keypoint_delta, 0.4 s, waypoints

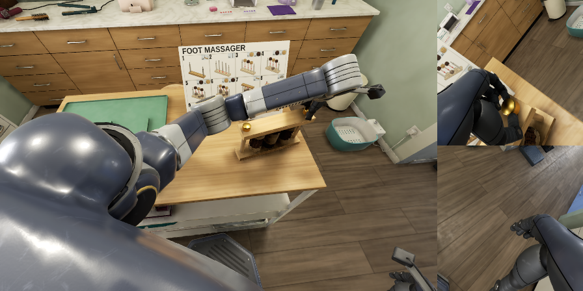R 408 557 -50, -20 98 -7, 91 21 35, 96, tips 15 -12 123, 21 106 124, 4 106 125, -13 107 122, -28 104 102. L 298 429 429, 0 100 -1, -26 -1 -96, 12, tips 18 -27 107, 18 -65 108, 6 -43 67, -10 -40 60, -21 -40 54. Base. Head 33 56. Camera 1445, 0 83 56, 100 0 0

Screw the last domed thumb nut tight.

R500500500 L502501501490500523508499480t500495498i501506498m500499497r500498498l500499498 B500500500 E500500
